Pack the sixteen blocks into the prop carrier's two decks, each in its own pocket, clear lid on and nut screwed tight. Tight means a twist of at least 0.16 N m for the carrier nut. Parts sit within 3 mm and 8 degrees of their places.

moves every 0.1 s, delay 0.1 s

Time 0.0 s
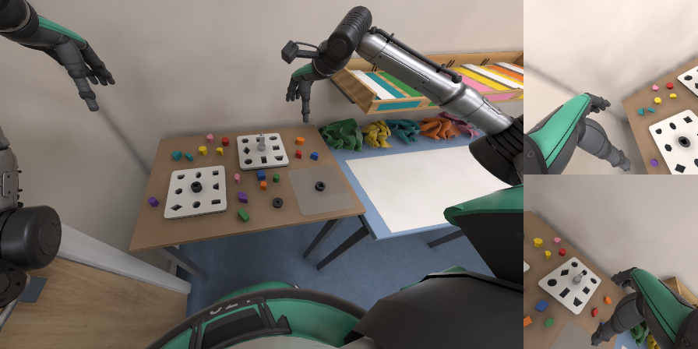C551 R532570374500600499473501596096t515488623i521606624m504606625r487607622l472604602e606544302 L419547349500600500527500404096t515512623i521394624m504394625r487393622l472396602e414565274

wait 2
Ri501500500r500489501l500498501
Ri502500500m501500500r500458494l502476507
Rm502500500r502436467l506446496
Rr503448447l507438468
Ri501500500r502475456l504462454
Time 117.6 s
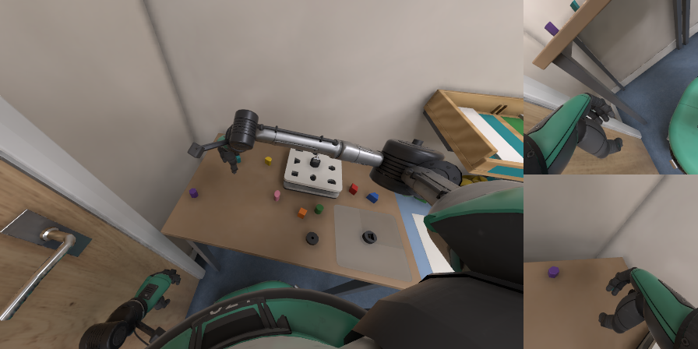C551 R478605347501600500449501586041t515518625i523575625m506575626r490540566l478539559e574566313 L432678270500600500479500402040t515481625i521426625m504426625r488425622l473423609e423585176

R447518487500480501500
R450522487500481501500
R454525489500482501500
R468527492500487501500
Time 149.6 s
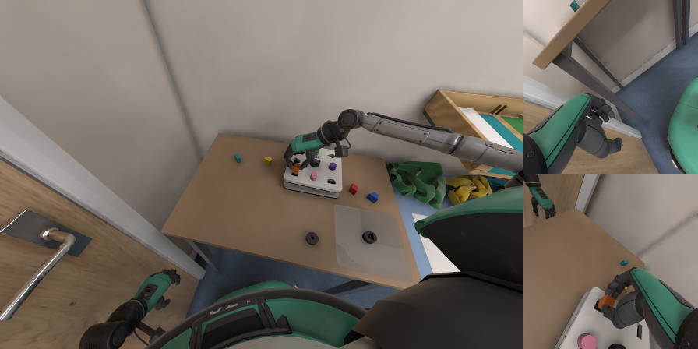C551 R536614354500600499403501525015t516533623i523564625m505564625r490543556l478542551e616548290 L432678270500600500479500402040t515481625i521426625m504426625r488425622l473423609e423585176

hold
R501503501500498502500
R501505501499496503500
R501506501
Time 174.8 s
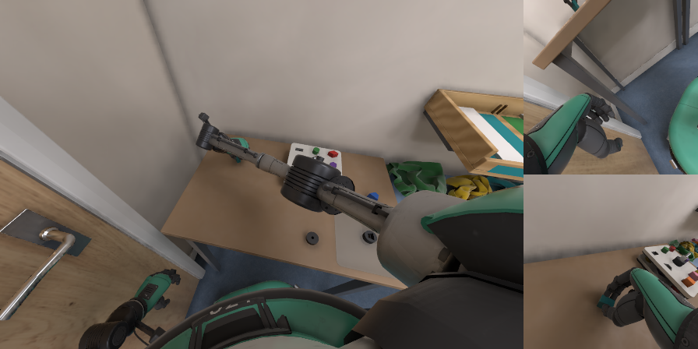C551 R481630382488597523589500546010t516535623i523560625m506560624r490541564l478539558e529571306 L432678270500600500479500402040t515481625i521426625m504426625r488425622l473423609e423585176

R511469501500496500500t505539478i497479491m498480489r500500497l501501498e528498512
R527466502499490500500t505538479i496481492m494480490l501501498e549505512
R543467503499484500500t505536481i495482493m495481490r500500497l500500498e567506510
R553474503499481500500t505530484i496488495r500501497l500500498e576504504
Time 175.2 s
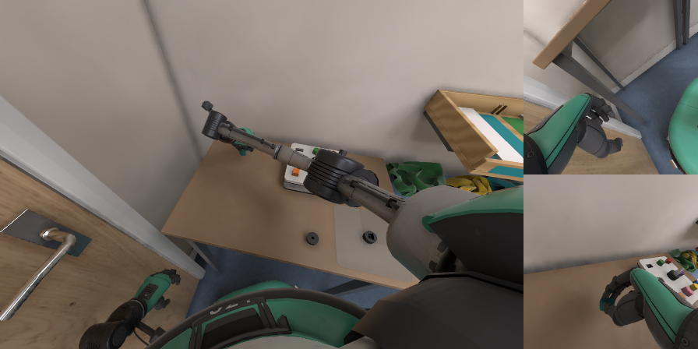C551 R489618383486597522584500555000t517541622i523551622m506562626r490541561l479540555e542571311 L433678270500600500479500402040t515481625i521426625m504426625r488425622l473423609e423585176

R557478503500479500500t500521490i498495499m501479490l500500498e575502496
R558484503500478500500t500517492i499494498m506488495r500501497l500501498
R559488504500478500500t500514494i499494498m503491497l500501498
R559491504500478500500t498488505i501504502m500511506r500499505l500499505
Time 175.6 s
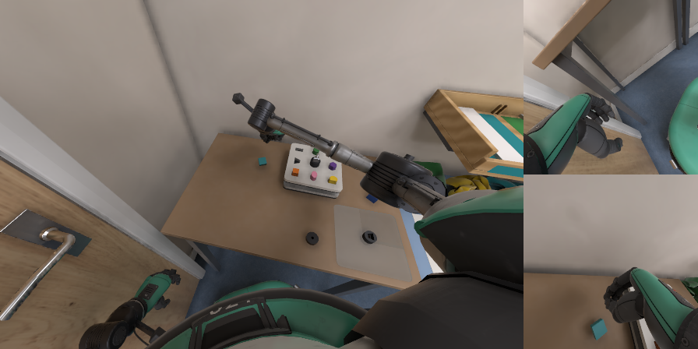C551 R513610384480597516563500578000t517547620i522555624m506548620r490541558l478541552e574572309 L432678270500600500479500402040t515481625i521426625m504426625r488425622l473423609e423585176

R559495504499478500500t498488504
R557499504499479500500r500499506
R551504504500482500500
R535510503500488501500r500500502l500500502
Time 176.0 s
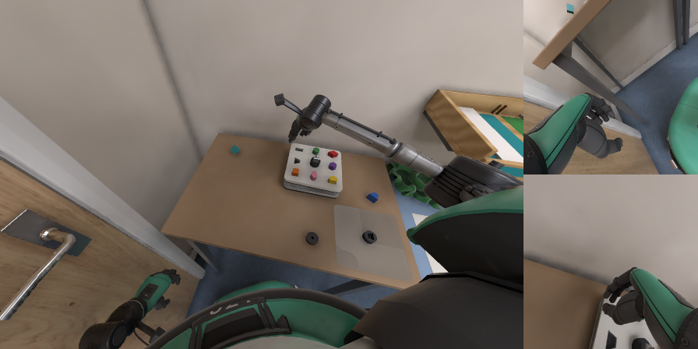C551 R537609385476597509535500594007t515536624i523558626m506558625r490540563l478539557e600565299 L432678270500600500479500402040t515481625i521426625m504426625r488425622l473423609e423585176

R519514501500493501500r500500502
R507510501r500500502
R502504501l501500501
hold
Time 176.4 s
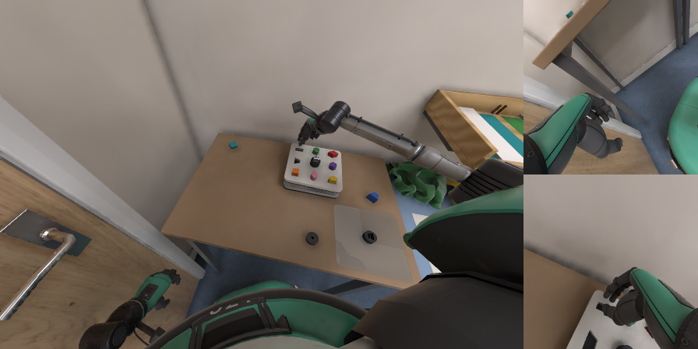C551 R545613386475596506526501597008t515535624i523558626m506558625r490540566l478539559e607562294 L432678270500600500479500402040t515481625i521426625m504426625r488425622l473423609e423585176

hold
hold
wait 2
R500494500
R500488499e503493501
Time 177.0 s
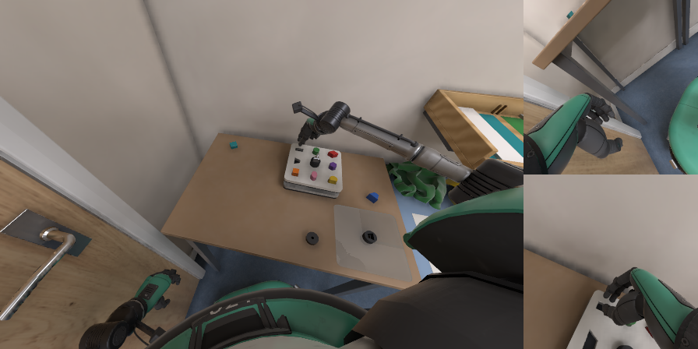C551 R545613386475596506526501596008t515535624i523558626m506558625r490540566l479539560e607562294 L432678270500600500479500402040t515481625i521426625m504426625r488425622l473423609e423585176

R500486499
R500487500
R500487500
R500488500
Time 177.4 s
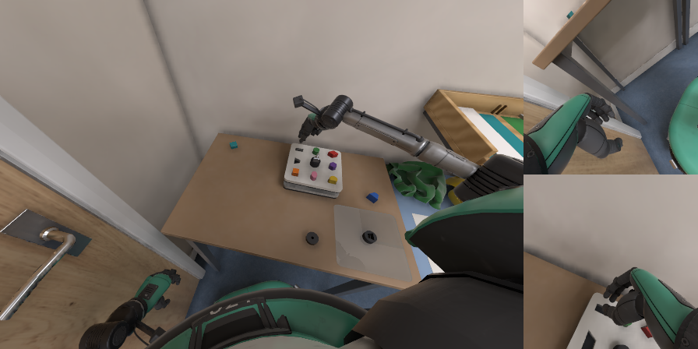C551 R545608386475596507526500596008t515535624i523558626m506558625r490540566l479539560e608560294 L432678270500600500479500402040t515481625i521426625m504426625r488425622l473423609e423585176

R500492500
hold
hold
hold
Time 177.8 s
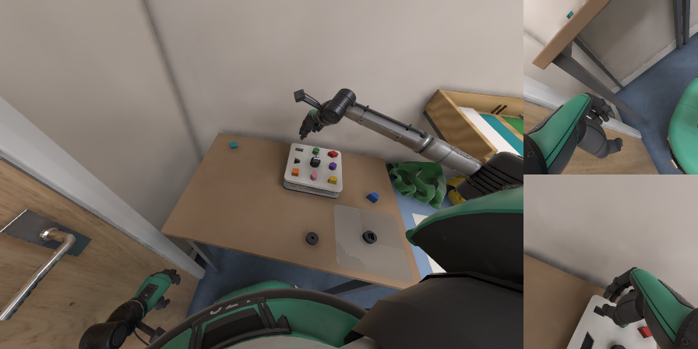C551 R545605386475596506526501596008t515535624i523558626m506558625r490540566l479539560e608559295 L432678270500600500479500402040t515481625i521426625m504426625r488425622l473423609e423585176

Rt500499501i501502501m500500499
Rt500489503i500514503m499494494
Rt500473502i497530502m499483475
Rt500461499i494539498m500485460
Rt500463496i494533495m501493459
Ri494519495m501500476
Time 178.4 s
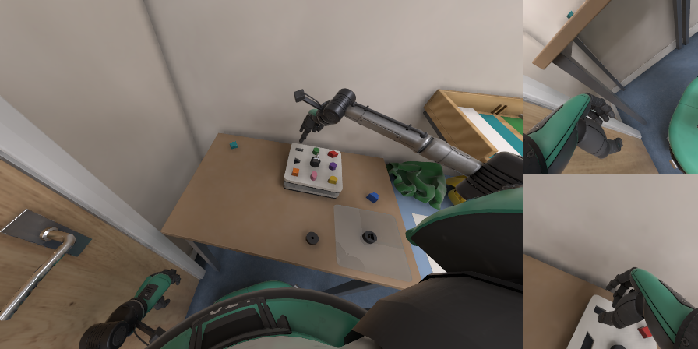C551 R545605386475596506526501596038t515511627i521586628m505542601r490540566l479539560e608559295 L432678270500600500479500402040t515481625i521426625m504426625r488425622l473423609e423585176

hold
Rm500501496
hold
hold
hold
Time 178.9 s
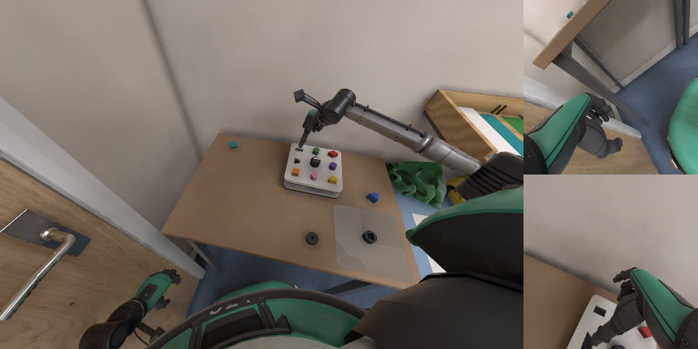C551 R545605386475596506526501596071t515488623i515605623m506544574r490540566l479539560e608559295 L432678270500600500479500402040t515481625i521426625m504426625r488425622l473423609e423585176

R496499501500495498500t500510501i500487502
R492498502500490496500t500516501i500482502
R486500504499482494500t500515501i500483501
R480503506500474492500t500513500i500487500
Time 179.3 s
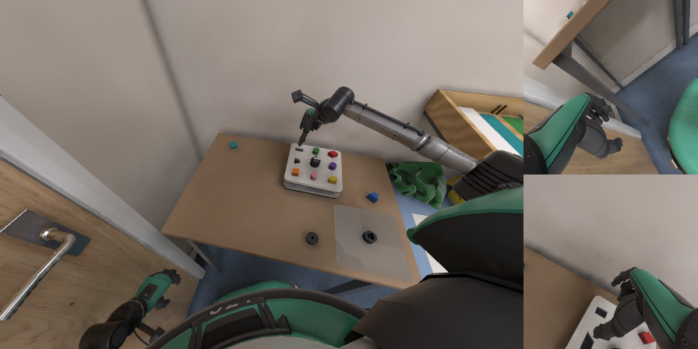C551 R542605386478597504516500599053t515499624i515591625m506544574r490540566l479539560e607559296 L432678270500600500479500402040t515481625i521426625m504426625r488425622l473423609e423585176

R476504507502470492500t500513500i500488500
R474505508503468492500t500513500i500494500
R473506507505467492500t500505500i500495500
R473507508508467492500t500503500
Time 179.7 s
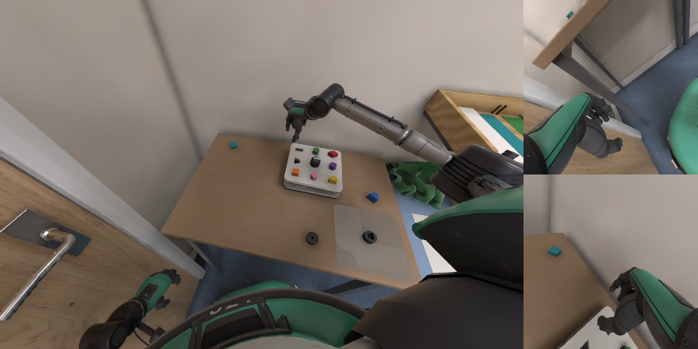C551 R532607389490599498470499595032t515514624i515579625m506544574r490540566l479539560e601560301 L432678270500600500479500402040t515481625i521426625m504426625r488425622l473423609e423585176

R473508508510468493500t500498500i500499500
R471508509512468494500t501510499i501489499m500500499r500500499l500500499
R470509508514469494500t500501500i500499500m500500501r500501500l500499500
R469509509516470495500t501510499i501491499m500500499r500500499l500500499
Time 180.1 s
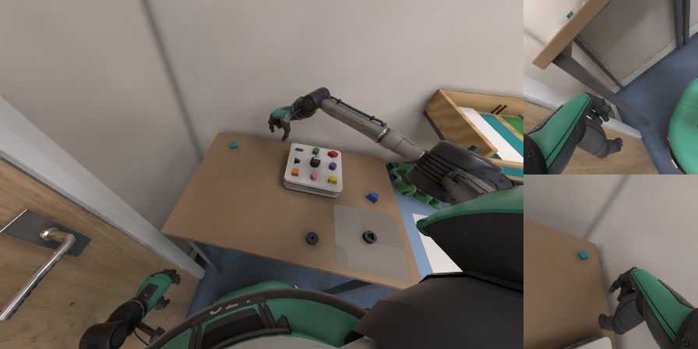C551 R520610393498599511428491569024t515518624i516573625m506544574r490540566l479539559e593563306 L432678270500600500479500402040t515481625i521426625m504426625r488425622l473423609e423585176

R468510509517471495500t499497501i499505501m500500501r500500501l500500501
R467511508519471495500t500498500e478506508
R465511508521472495500
R464512508522474496500t500498500i500502500
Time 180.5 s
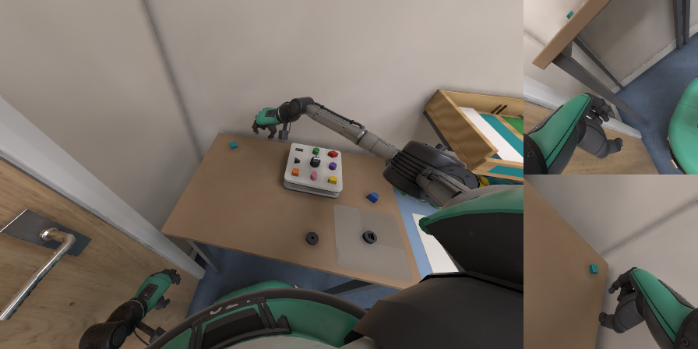C551 R506615398495594535405484529026t515518624i515576626m506544574r490540566l479539560e583565310 L432678270500600500479500402040t515481625i521426625m504426625r488425622l473423609e423585176

R463513506524475496500
R462514505525476496500
R460515503526478495500
R461516501527480495500
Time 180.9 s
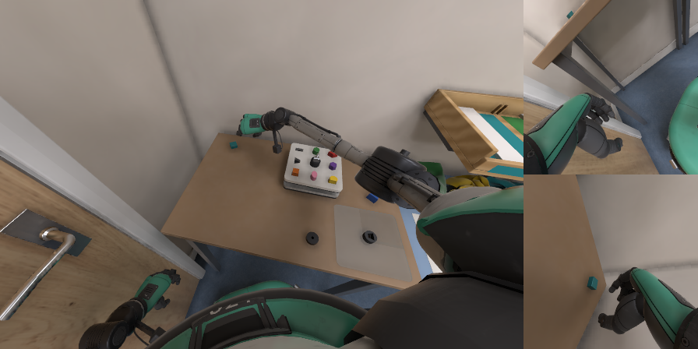C551 R488620402482577561402487487028t515517624i515577626m506544575r490540566l479539560e571571311 L432678270500600500479500402040t515481625i521426625m504426625r488425622l473423609e423585176

R468517500522484496500
R478518499516489497500
R488511499509495498500
R496504499
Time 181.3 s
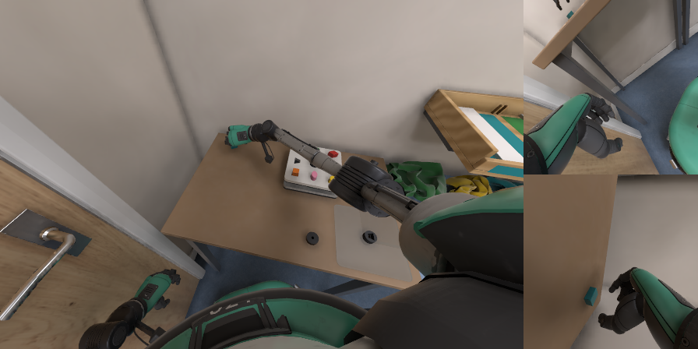C551 R475626402471558576406499465028t515517624i515577626m506544575r490540566l479539560e557576309 L432678270500600500479500402040t515481625i521426625m504426625r488425622l473423609e423585175

R500500500501500500500
hold
hold
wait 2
R499502500499500500500
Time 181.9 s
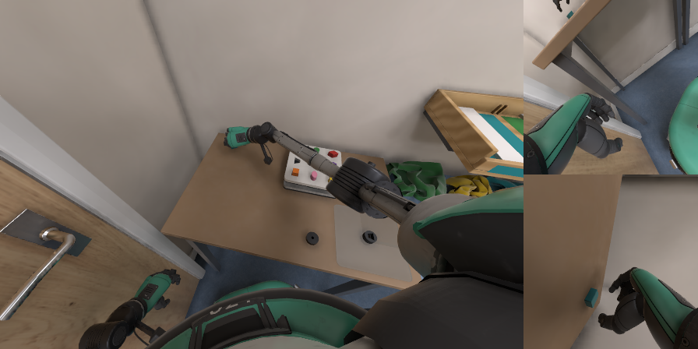C551 R475627402471557577406500465028t515517624i515577626m506544575r490540566l479539560e556577309 L432678270500600500479500402040t515481625i521426625m504426625r488425622l473423609e423585176

R498505501
R497509501499500500500
R498513501499500499500
R499514500
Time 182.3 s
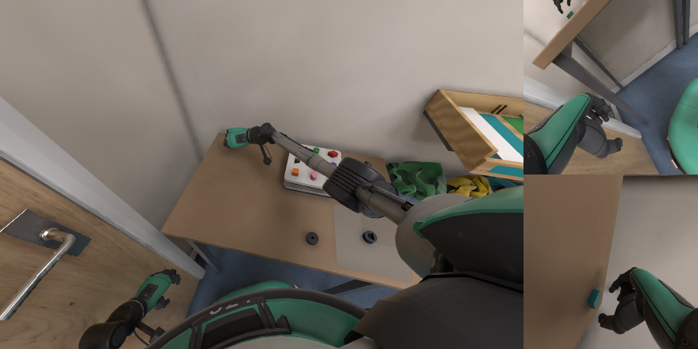C551 R474629403471558576406499465028t515517624i515577626m506544575r490540566l479539560e553577309 L432678270500600500479500402040t515481625i521426625m504426625r488425622l473423609e423585176

R499513500
R500511500
R500507500
R500503500
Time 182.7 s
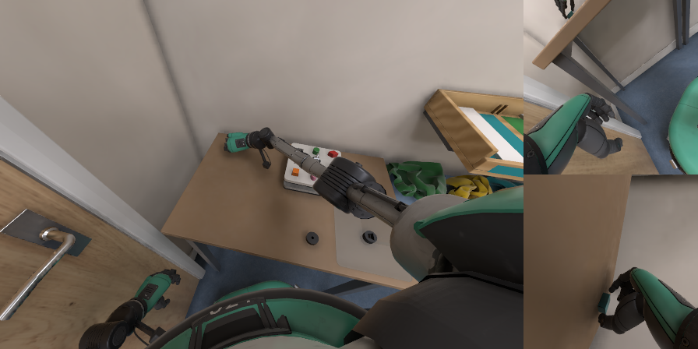C551 R474635403471559575406499465028t515517624i515577626m506544575r490540566l479539560e548576308 L432678270500600500479500402040t515481625i521426625m504426625r488425622l473423609e423585176

hold
hold
hold
R500500500499501501500t500506500i500494500
Rt500511500i500489500
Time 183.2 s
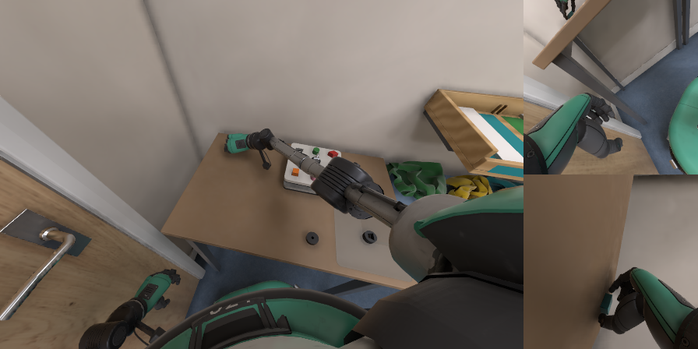C551 R474635403471559576406499465028t515517624i515577626m506544575r490540566l479539560e547576308 L432678270500600500479500402040t515481625i521426625m504426625r488425622l473423609e423585176

R500500500500500500500t501512498i501489498m500500499r500500499l500500499
Rt500501500i500498500
Rt500503499i500494499
Rt502520494i503478493m500500498r500500498l500500498
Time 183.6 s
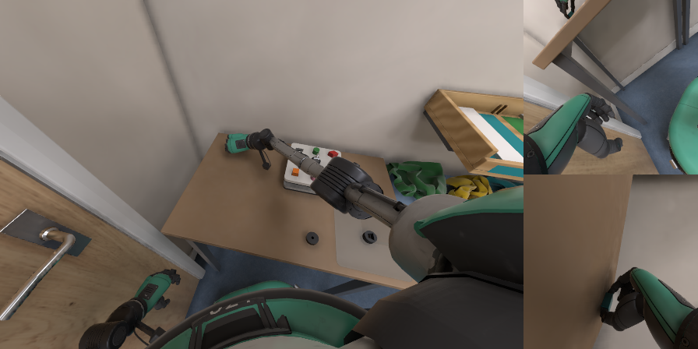C551 R474636403471559575406499465016t515525624i516569625m506544574r490540566l478539559e547576308 L432678270500600500479500402040t515481625i521426625m504426625r488425622l473423609e423585176

R501499500t504537485i506463483m500500497r500500497l501500497
R501496499t505543480i507459478m500500497
R504485497498502499500m500500497r500500497l501501497
R507475494494504498500t505541481i507461480m500500497r500500497
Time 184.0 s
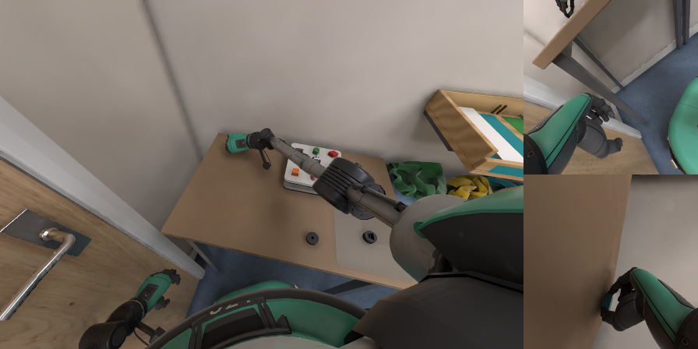C551 R474634402472559575406499466012t515527624i516565625m506544571r490540563l479539557e548577308 L432678270500600500479500402040t515481625i521426625m504426625r488425622l473423609e423585175

R508477489487508497500t505536484i506464482m500500497l501501498e533486510
R508482487481512496500t504530488i505469487m500500497r500500497l500500498
R509486486477515495500t503523492i504476491m500500497l500500498
R511489485472517496500t502516496i503483495m500500497r500501497l500500498
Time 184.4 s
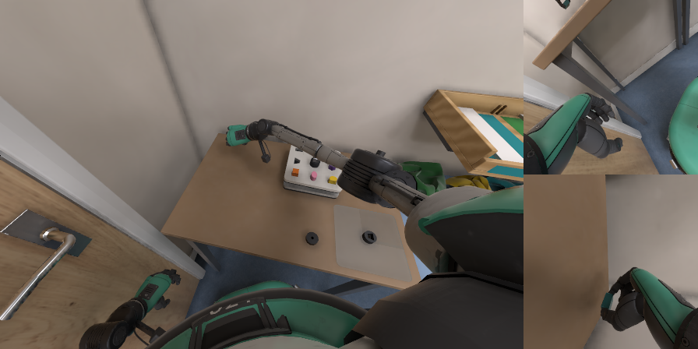C551 R478626398486575564402499479012t515527624i515566625m506544567r490540559l479540554e561572312 L432678270500600500479500402040t515481625i521426625m504426625r488425622l473423609e423585176

R513490484468519498500t501511497i502488497m500500497l500501498
R515491484467520500500t500508498i500491498
R516493484467520502500i501492498m500501498r499501499
R516496484467520504500t501512497i502488497l500501499
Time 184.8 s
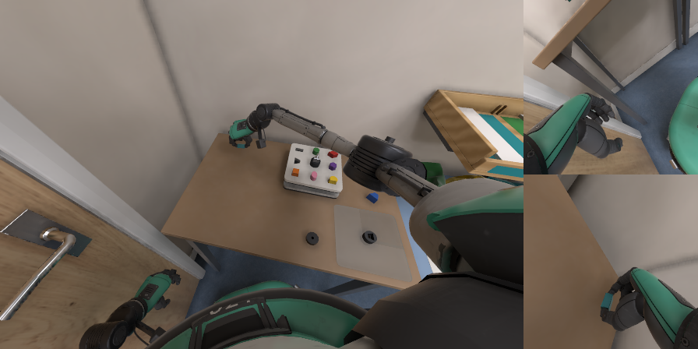C551 R485623389501597526400499508014t515526624i515566625m506544564r491541557l479541552e563566315 L432678270500600500479500402040t515481625i521426625m504426625r488425622l473423609e423585176

R516498483468520506500t502520494i503480493m500501500r499502500l500501500
R517500483469520509500t503528490i504473489r500502500
R519503483469520511500t503529490i505472489r500501499
R519506483471519513500t503530489i505471488
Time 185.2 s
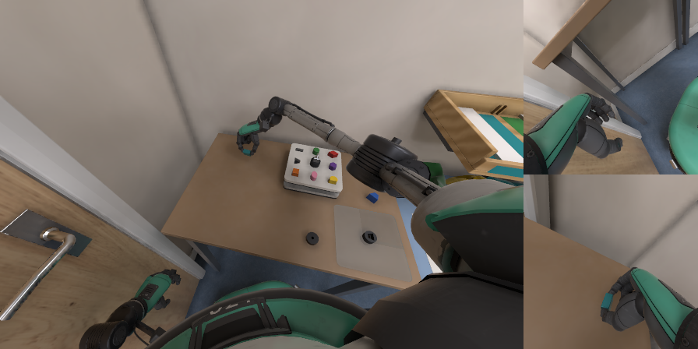C551 R492623380491597479407499538013t515527624i515566625m506545563r490543557l478542551e565566315 L432678270500600500479500402040t515481625i521426625m504426625r488425622l473423609e423585176

R517510485475517513500e517512490
R512515489483513510500t503528490i505473489m500500499l500500499
R507517493490508506500t504526491i501474490
R503511496495503503500
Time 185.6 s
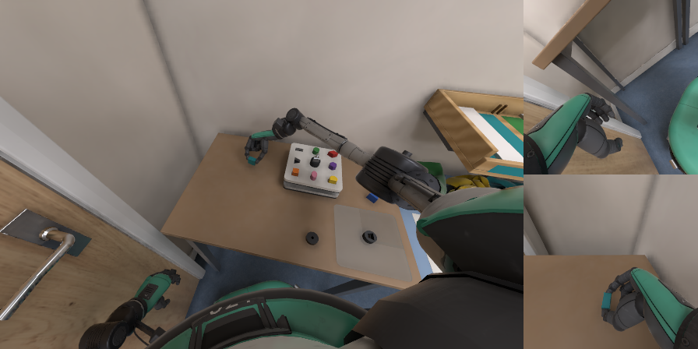C551 R497627373468583455418500558012t513527624i520565625m506545563r490543556l478542551e571571311 L432677270500600500479500402040t515481625i521426625m504426625r488425622l473423609e423585176

Rt506525492
R500500500t507524492i500475490
Rt506523493i499477491
Rt506522493i500478492
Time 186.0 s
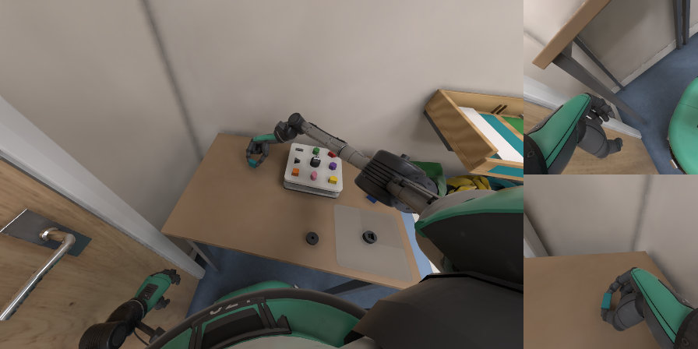C551 R498629373466581453419500559013t515527624i518566625m506545562r490543556l478542551e571572310 L432678270500600500479500402040t515481625i521426625m504426625r488425622l473423609e423585176

Rt503520494i502480493r500501500
Rt501518495i503484495
Rt499516496i502485496
hold
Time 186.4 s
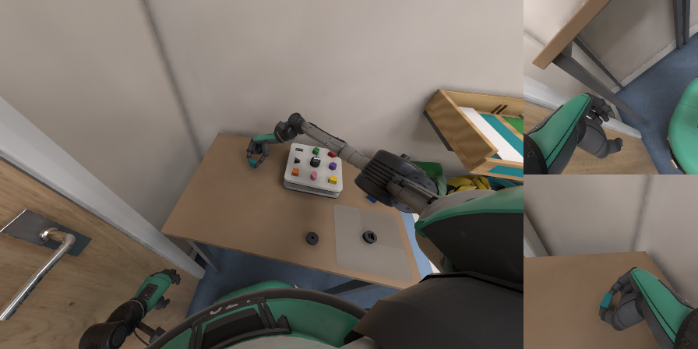C551 R498629373466582453419500559014t518526624i515566625m506545562r490543556l478542551e571572310 L432678270500600500479500402040t515481625i521426625m504426625r488425622l473423609e423585176

Rt500519495i503483495
R500500500501500500500t501517495i503483495
R500501499505500498500t501516496i503484495
R500502498509500496500
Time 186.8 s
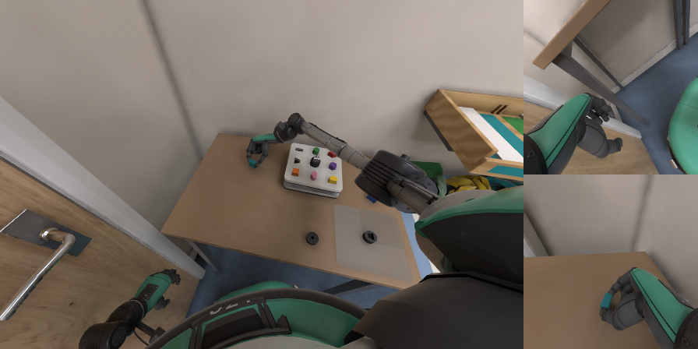C551 R498629373467582454419500559014t517527624i515566625m506545562r490543556l478542550e571572310 L432678270500600500479500402040t515481625i521426625m504426625r488425622l473423609e423585175

R499502497511500495500
R499503497509500496500t500517495i502483495
R499504499505500498500t500519494i502482494
R500504500
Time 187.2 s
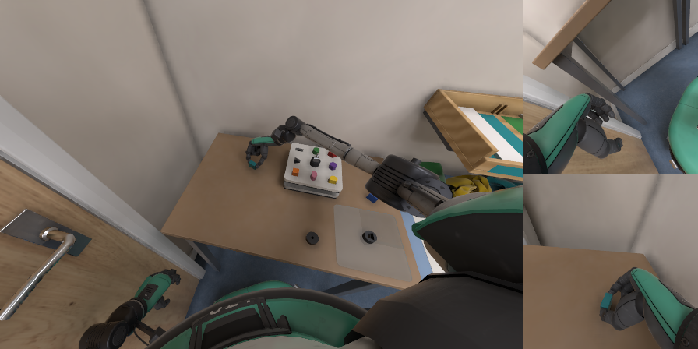C551 R497630372472590466419497558014t516526624i515566625m506545562r490543556l478542550e577573308 L432678270500600500479500402040t515481625i521426625m504426625r488425622l473423609e423585176

R500503500
hold
R500500500
R500500500i503481494
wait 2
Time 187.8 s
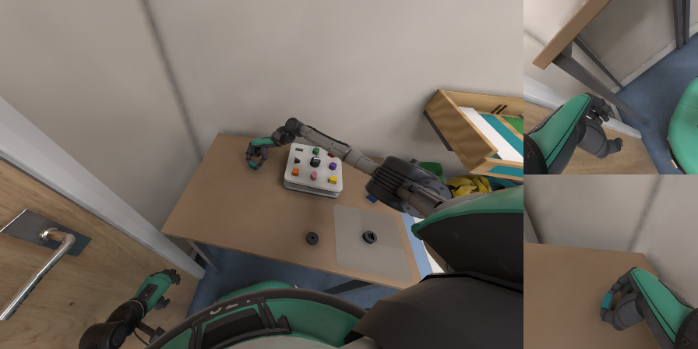C551 R497632372472590466419497558014t516526624i515566625m506545562r490543556l478542550e577574307 L432678270500600500479500402040t515481625i521426625m504426625r488425622l473423609e423585176

Rt500513497i502487497
R500500500500501499500t500503499i500497499
R500500500500500499500t500499500i500501500
R500500500500499500500t500498500i500501500
Rt500498500i500502500
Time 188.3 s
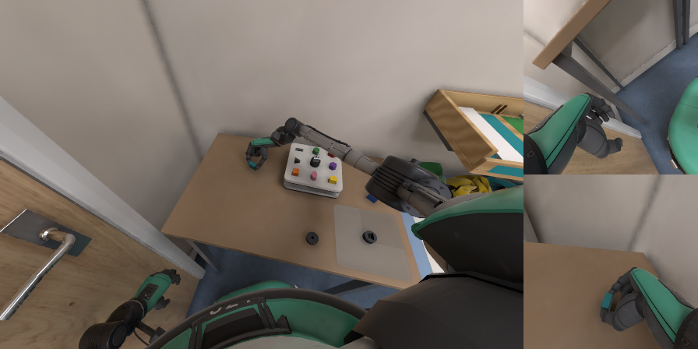C551 R497632372473590466419497558016t516525624i515568625m506545562r490543556l478542550e577573307 L432678270500600500479500402040t515481625i521426625m504426625r488425622l473423609e423585176

R500498500t500498500i500502500
R500493500t500494500i500507500m500499503r500499502l500499501
R501488500t499494500i500507500m500498507r500500504l501498505
R501485500m500499509r500499504l500499504
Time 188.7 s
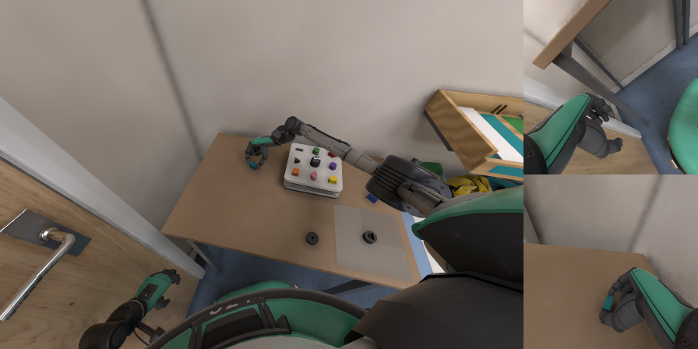C551 R497630372473590466419497558022t516521624i515572625m506544564r490543557l478541551e577573307 L432678270500600500479500402040t515481625i521426625m504426625r488425622l473423609e423585176

R500483500m500499507r500498507l501498504
R499482500t500499500i500501500m500501505r500498505l501499504
R499483499r500500503l501499504
R500490499r500500502
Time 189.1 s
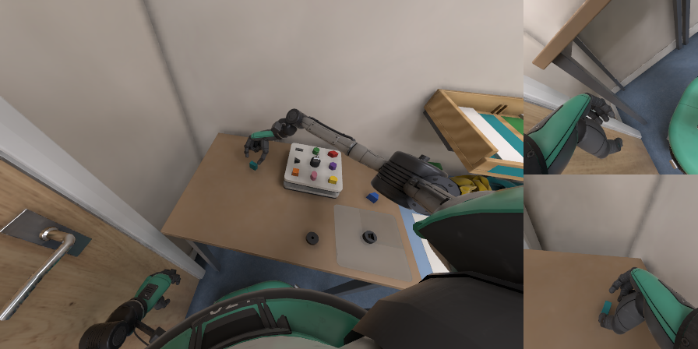C551 R497623372473590466419497558027t515518624i515576625m506543573r490541564l479539557e579571308 L432678270500600500479500402040t515481625i521426625m504426625r488425622l473423609e423585176

Rm500500501l500500502
hold
Rr500499501
hold
Rt500496501i501505501m500500505
Rt500488502i503514502m499505523
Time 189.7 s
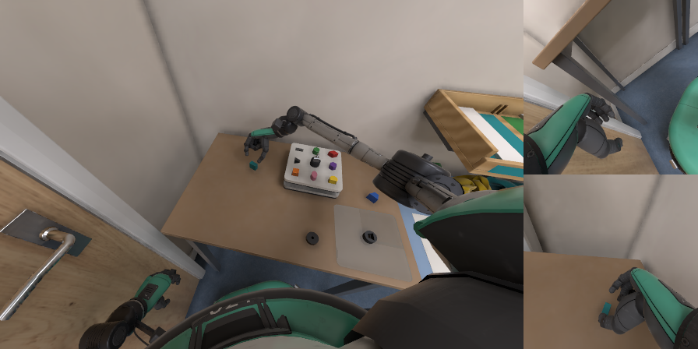C551 R498621372473590466419497558027t515517624i515576625m506543574r490540566l479539560e580570308 L432678270500600500479500402040t515481625i521426625m504426625r488425622l473423609e423585176

Rt500478501i505520501m498528544
Rt500476498i506523498m497552544
Rt500482497i506516497m499549528
Rm503538508
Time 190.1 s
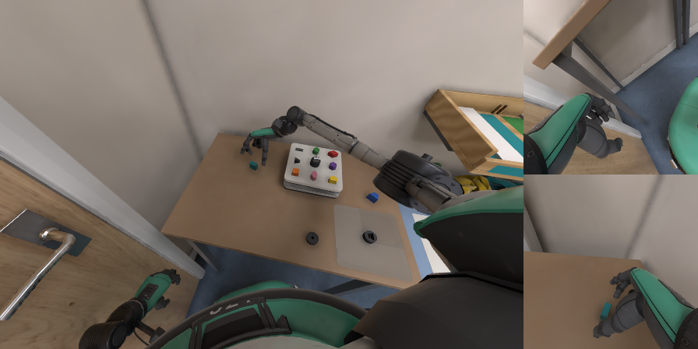C551 R498621372473590466419497558080t515494625i520600626m503579623r490540566l479539560e580570308 L432678270500600500479500402040t515481625i521426625m504426625r488425622l473423609e423585176

Rm503519500
Ri501501500
R500499500500502500500t500502501i501497501m501497499
R500497500502511498500t500508501i500492501m500489500
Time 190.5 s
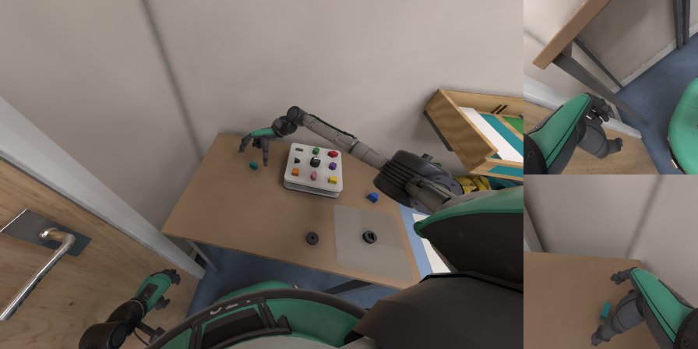C551 R497621372473590466419497558096t515488623i523605624m506606625r490540566l479539560e580570308 L432678270500600500479500402040t515481625i521426625m504426625r488425622l473423609e423585176

R501496499504521496500t500511501i500488500m500488500
R500496497505527494500t500514501m500488500
R499497496505530493500i500495498m500488500
R498498496504533492500t500505499i500494499m500488500
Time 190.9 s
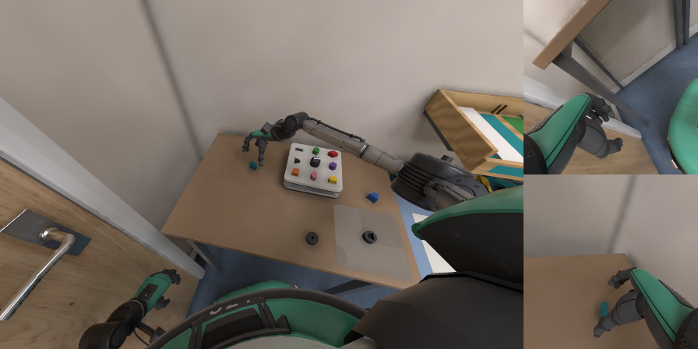C551 R498620372471594481441499581075t515501627i523592625m506591625r490540566l479539560e588569305 L432678270500600500479500402040t515481625i521426625m504426625r488425622l473423609e423585176

R498499497503535491500t500503498i500489500m500488500
R497499499503535491500t500507499i500487500m500488500
R498499501502535490500t500511500i500488500m500488500
R498500501500536490500t500512500i500488500m500495500
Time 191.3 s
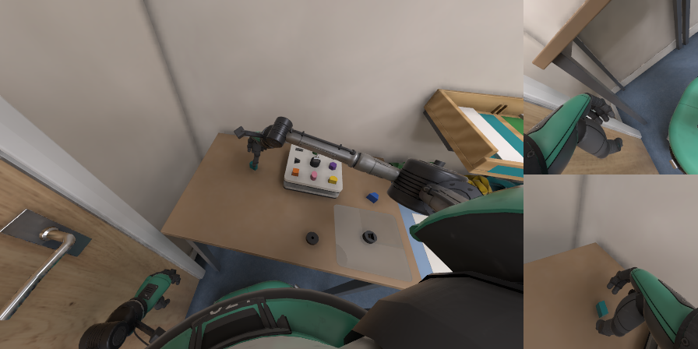C551 R497620372479598499489499599054t515508624i523580625m506576625r490540566l479539560e587572304 L432678270500600500479500402040t515481625i521426625m504426625r488425622l473423609e423585176

R498500500498536490500t500511500i500495500m500495500
R498502500496535490500t500510500i500496500
R498503501495534490500t500502500i500498500m500496500
R499506500496527492500t501515497i499489498m499491497r500500498l500500498
